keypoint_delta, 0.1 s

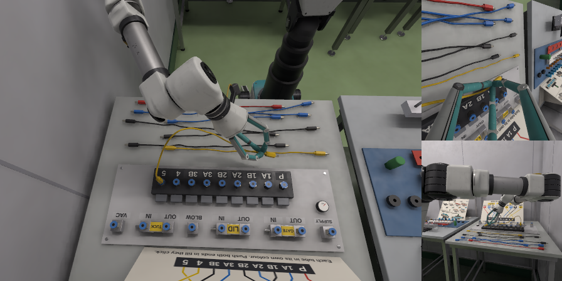R 128 576 243, 56 82 -13, 56 -49 -66, 0, tips 0 -4 199, 3 3 200, -5 5 200. Base. Camera 654, -1 90 43, 100 1 0

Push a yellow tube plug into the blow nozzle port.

R496485501479511494490507494t500510497i488492495m512491495 B500500500
